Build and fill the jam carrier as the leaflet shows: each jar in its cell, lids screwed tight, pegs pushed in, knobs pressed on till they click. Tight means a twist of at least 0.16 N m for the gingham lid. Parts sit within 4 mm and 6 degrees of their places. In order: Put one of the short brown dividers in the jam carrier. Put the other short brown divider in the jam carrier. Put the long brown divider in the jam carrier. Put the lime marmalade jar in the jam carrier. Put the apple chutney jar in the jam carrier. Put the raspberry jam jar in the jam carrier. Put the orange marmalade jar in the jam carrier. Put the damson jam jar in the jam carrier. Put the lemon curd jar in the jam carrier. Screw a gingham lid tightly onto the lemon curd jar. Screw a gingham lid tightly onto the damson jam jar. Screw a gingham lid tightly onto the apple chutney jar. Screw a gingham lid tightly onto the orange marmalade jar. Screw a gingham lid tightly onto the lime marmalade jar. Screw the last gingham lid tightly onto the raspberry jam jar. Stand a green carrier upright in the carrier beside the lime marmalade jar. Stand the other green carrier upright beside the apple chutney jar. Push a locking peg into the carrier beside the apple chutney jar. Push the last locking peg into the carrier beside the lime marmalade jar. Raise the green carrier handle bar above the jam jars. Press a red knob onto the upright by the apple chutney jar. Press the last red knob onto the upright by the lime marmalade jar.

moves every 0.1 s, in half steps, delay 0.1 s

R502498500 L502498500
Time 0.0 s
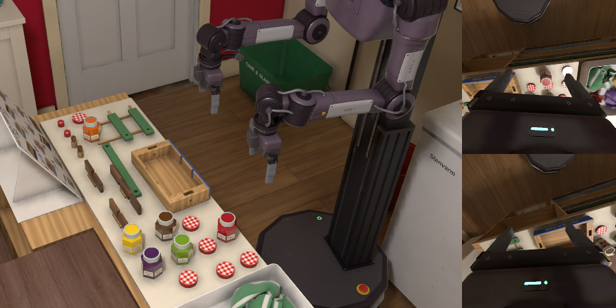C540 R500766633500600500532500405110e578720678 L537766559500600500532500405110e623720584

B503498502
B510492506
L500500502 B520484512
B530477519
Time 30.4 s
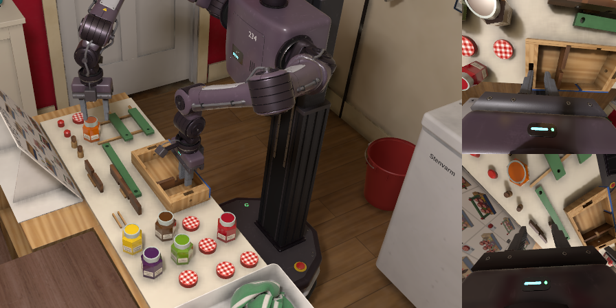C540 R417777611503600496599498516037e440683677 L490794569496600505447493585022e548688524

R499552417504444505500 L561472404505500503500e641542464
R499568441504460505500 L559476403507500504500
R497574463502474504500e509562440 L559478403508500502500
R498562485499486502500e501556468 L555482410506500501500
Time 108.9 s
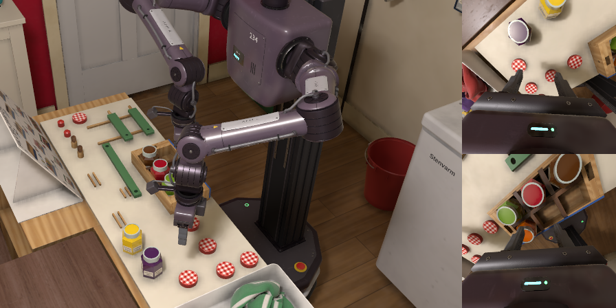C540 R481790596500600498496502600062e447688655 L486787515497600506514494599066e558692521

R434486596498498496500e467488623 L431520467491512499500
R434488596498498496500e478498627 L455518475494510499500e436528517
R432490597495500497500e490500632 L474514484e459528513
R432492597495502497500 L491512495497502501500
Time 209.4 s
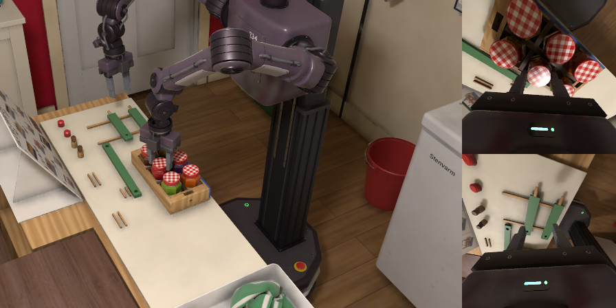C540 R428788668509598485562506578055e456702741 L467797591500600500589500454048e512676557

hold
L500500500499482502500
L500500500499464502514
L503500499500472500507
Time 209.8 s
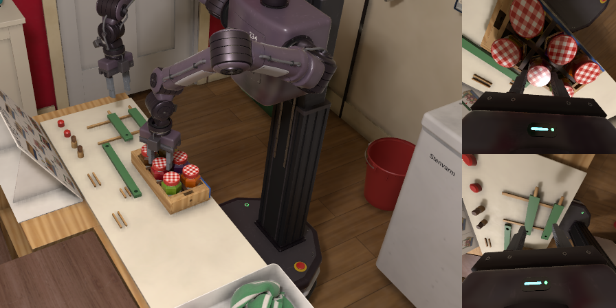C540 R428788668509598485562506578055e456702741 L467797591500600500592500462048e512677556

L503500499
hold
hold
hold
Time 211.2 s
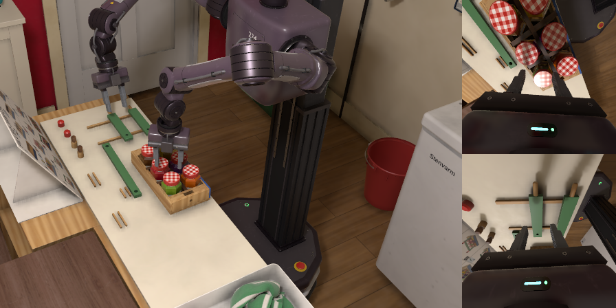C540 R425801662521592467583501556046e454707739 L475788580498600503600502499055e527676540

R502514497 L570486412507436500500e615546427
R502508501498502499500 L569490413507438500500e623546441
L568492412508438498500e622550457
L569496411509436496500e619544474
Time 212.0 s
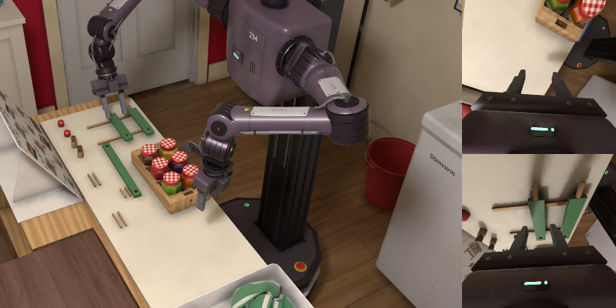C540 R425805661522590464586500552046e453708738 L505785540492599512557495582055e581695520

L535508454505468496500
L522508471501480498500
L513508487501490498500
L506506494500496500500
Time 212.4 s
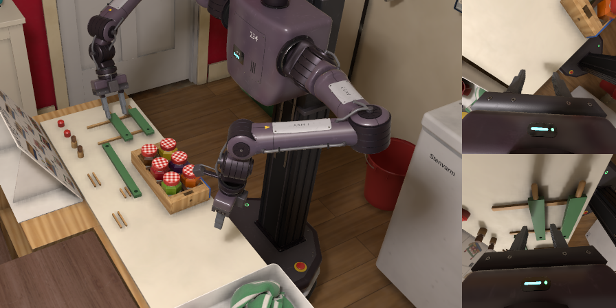C540 R425805661522591464586500552046e453708738 L513787529490598515534489594055e592701522

hold
L502500501500500500500
hold
hold
hold
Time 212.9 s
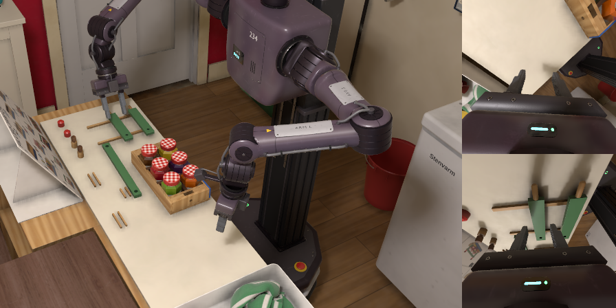C540 R425805661522591464586500552046e453708738 L514788529491598515532489594055e592702522

hold
L501498503
hold
L501498503
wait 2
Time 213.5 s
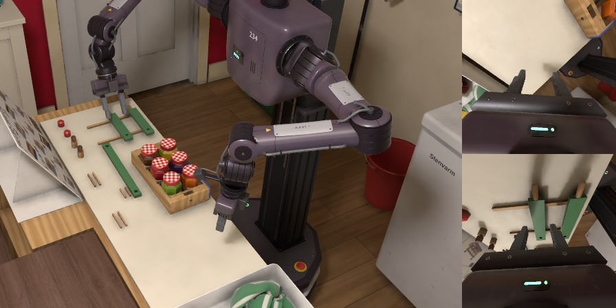C540 R425805661522591464586500552046e453708738 L514788529491598515532489594055e592701522

R503518499
R504534498502500501500
R503536499
R502530501
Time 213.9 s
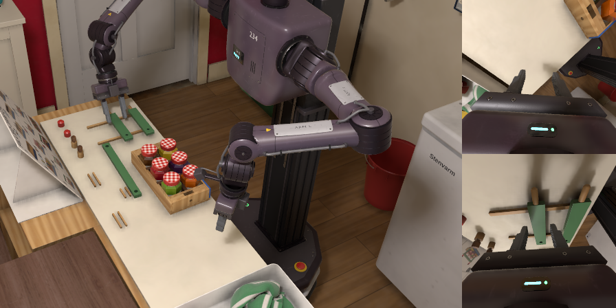C540 R425811661522591464586500552046e451709736 L514788529491598515532489594055e592701522

R502520501
R502510501
R502504501
hold
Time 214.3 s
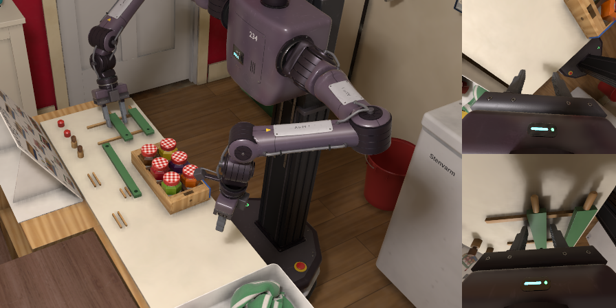C540 R425814661522591464586500552046e451710735 L514788529491598515532489594055e592701522

hold
R502498501500500500460
R502498501500500500460
R502498501499500502460
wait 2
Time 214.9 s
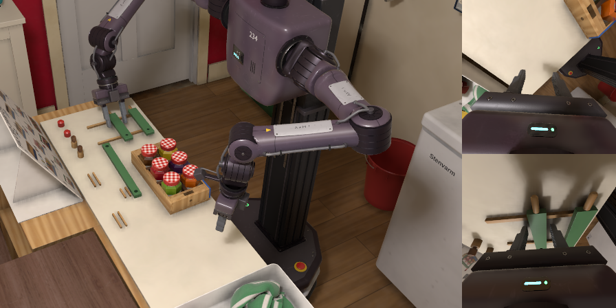C540 R425814661521591464586500552040e451710735 L514788529491598515532489594055e592701522

R502500501500500500468
hold
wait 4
R503484499500498500500
R507470493497492501500
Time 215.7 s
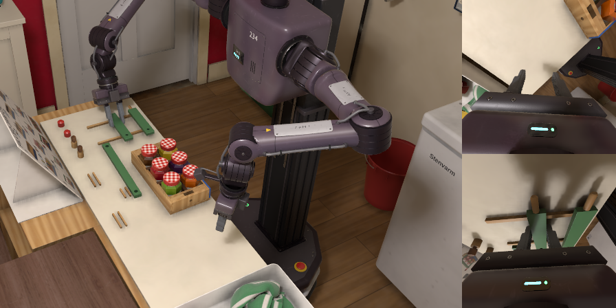C540 R425814661521591464586500552029e451710735 L514788529491598515532489594055e592701522

R519458476490478505500
R533452457481462512500
R546444437472446518500
R557438422466434521500
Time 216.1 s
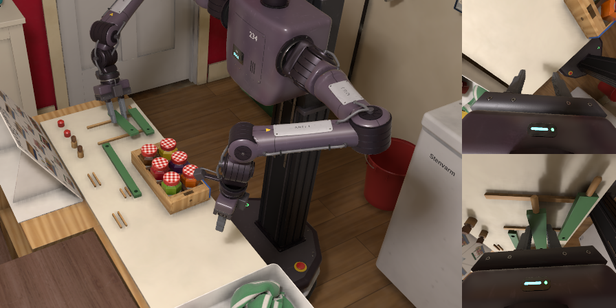C540 R429806655523589461575509565029e452709737 L514788529491598515532489594055e592701522

R562434414463428526500
R563436412458428531500e487482483
R564438410456428534500e483484478 Le496502500
R564440410455430536500e482490472
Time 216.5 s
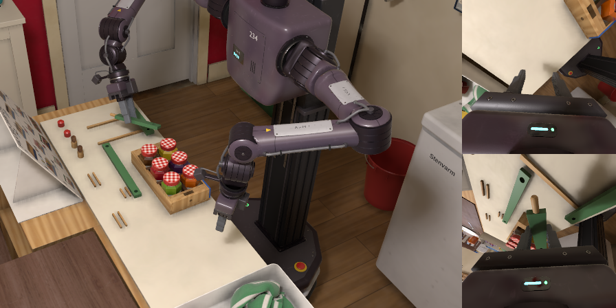C540 R442792637530582451528542587029e451706735 L514788529491598515532489594055e592701522

R567442410452430536500e479492466
R567442410450432540500
R567446410448436543500
R567448410447438545500
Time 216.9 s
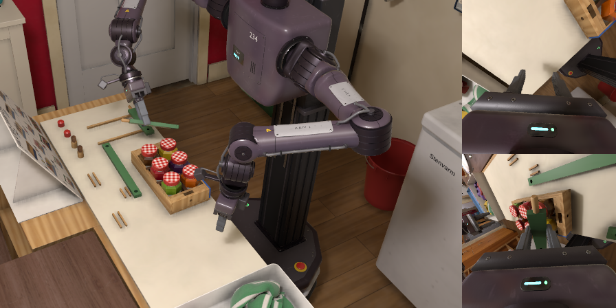C540 R456780616536572441468569565029e446704728 L514788529491598515532489594055e592702522

R566452407445438548500e470494437
R567456405443440552500e470494430
R567462405439444554500e474496421
R570470405438446556500
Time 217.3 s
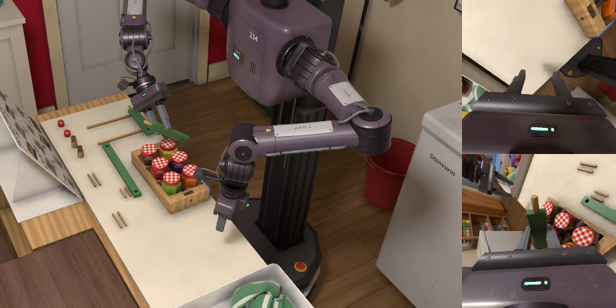C540 R471769595543560433423563508029e440702715 L514788529491598515532489594055e592702522

R565484409440452557500
R560500417443460552500
R545524438455470538500
R527544460470482526500
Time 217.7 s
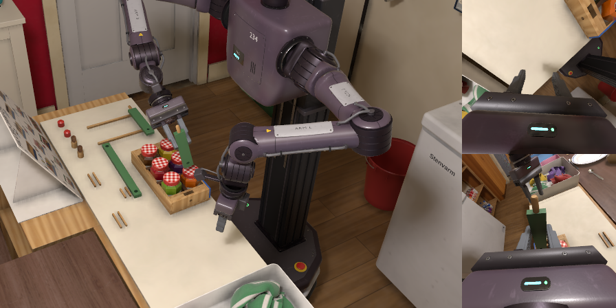C540 R486766575547547425412519456029e436704696 L514788529491598515532489594055e592702522

R511546481484492514500e500528462
R502540497494498506500e501518475
R501528503e501514487
R501516503e500512496
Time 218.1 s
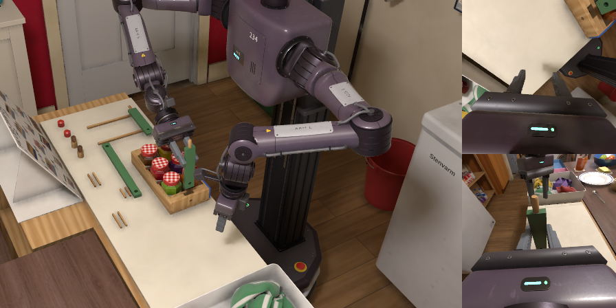C540 R490775569549542423416500446029e435710687 L514788529491598515532489594055e592702522

hold
hold
hold
hold
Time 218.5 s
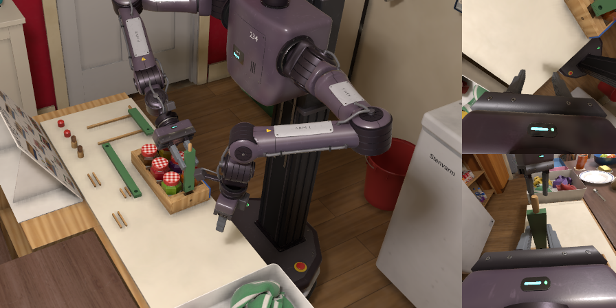C540 R490777569549542423415500447029e435712686 L514788529491598515532489594055e592702522

hold
hold
R500500504
hold
R500498504
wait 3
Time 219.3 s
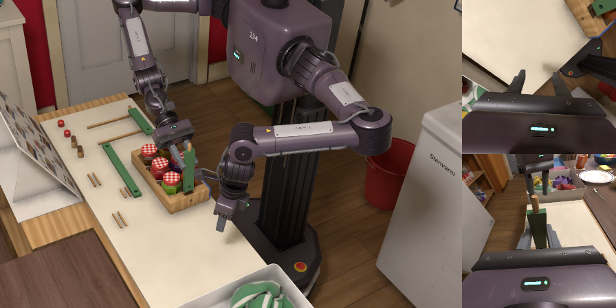C540 R490777569549542423415500447029e435712687 L514788529490598515532489594055e592702522

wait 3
R501500503
R502502504
R502506504
R501508503
R501508503
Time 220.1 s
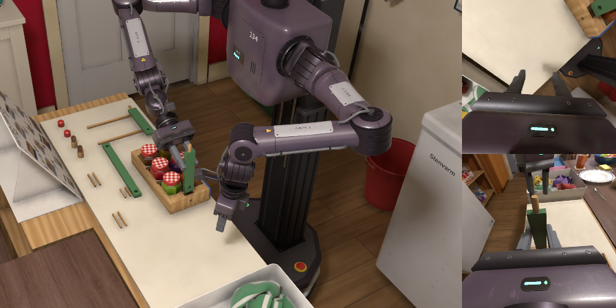C540 R490778569549542423415500447029e435712687 L514788529490598515532489594055e592702522

R502510504
R502510504
R501510503
R501510503
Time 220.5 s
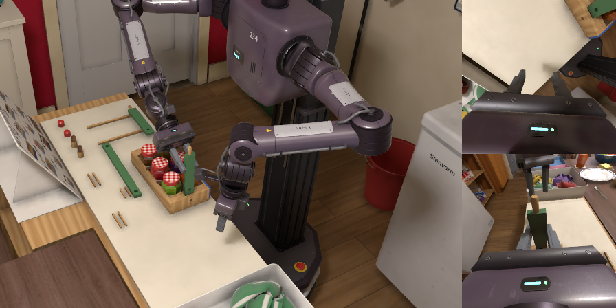C540 R490780569549542423415500447029e435714686 L514788529490598515532489594055e592702522

R501510503
R499510502
R501510503
R500510504
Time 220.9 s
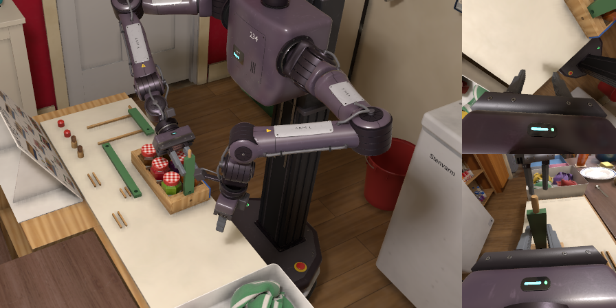C540 R490783569549542423415501447029e435715686 L514788529490598515532489594055e592702522

R500510504
R501510503
R501510503501500503500
R501510503
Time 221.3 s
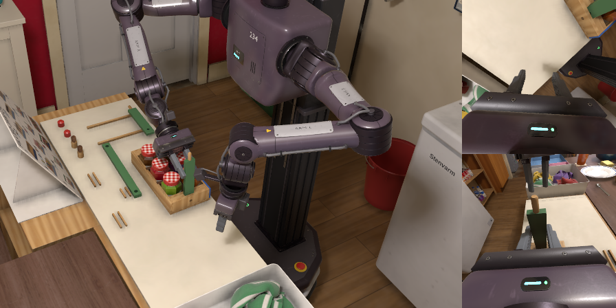C540 R490785569549542423415500447029e436717685 L514788529491598515532489594055e592702522

R500510504
R498508503
R498510503
R501510503
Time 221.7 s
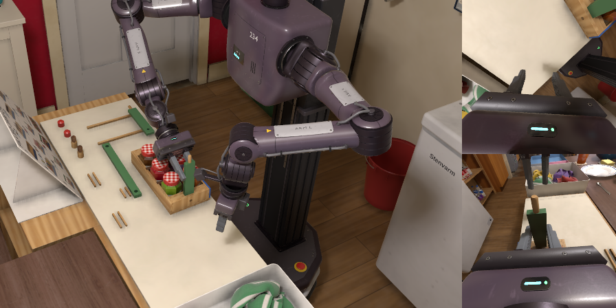C540 R490788569549542423415500447029e436719684 L514788529490598515532489594055e592702522

R501510503
hold
hold
R500502504500500500515
hold
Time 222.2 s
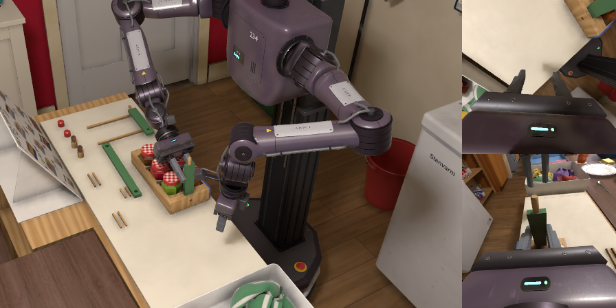C540 R490789569548542423415500447029e436719684 L514788529490598515532489594055e592702522

hold
R501502503
R501502503502500501500
hold
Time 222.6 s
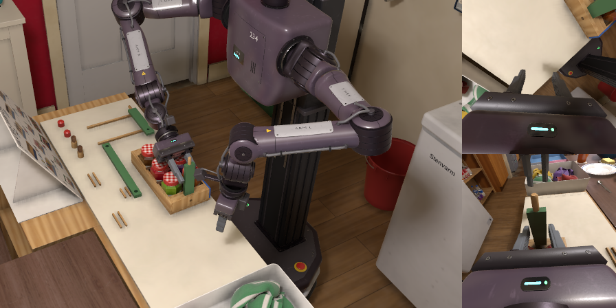C540 R490790570548542423415500447044e436719684 L514788529491598515532489594055e592702522

hold
hold
hold
R492490516
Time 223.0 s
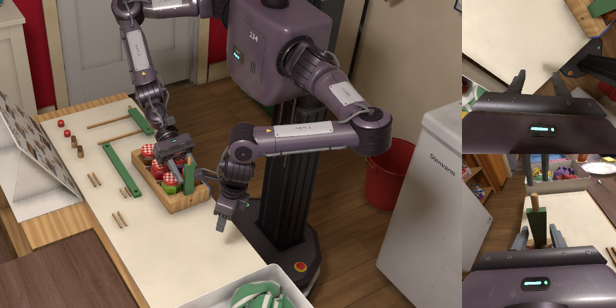C540 R490790570548542423415500447044e436719684 L514788529491598515532489594055e592702522

R482480529500500500505
R483474532502502497500
R487470529507506493500
R481470542521514480500e500470542
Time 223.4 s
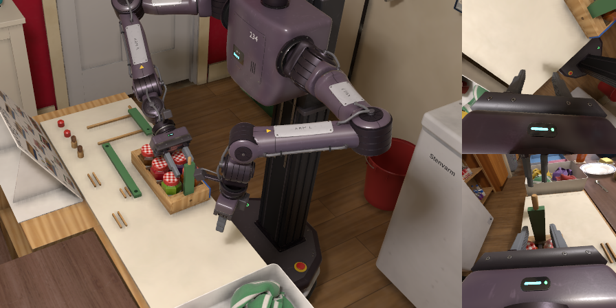C540 R487786575548543423415503448045e435715692 L514788529491598515532489594055e592702522

R473474559535524465497e503468560
R465484580547536454500e509472581
R458492596557544446500e517472590
R454500603559550442500e525476593
